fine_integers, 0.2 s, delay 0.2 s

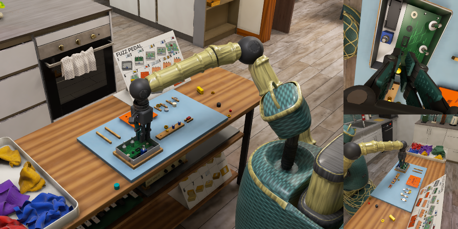R 603 216 92, 0 -1 -100, 100 4 0, 11. Base. Camera -419 998 1080, 60 -56 -57, -68 -73 0
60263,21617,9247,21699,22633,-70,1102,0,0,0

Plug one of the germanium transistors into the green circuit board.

60245,21560,7665,21744,22625,-30,3,0,0,0
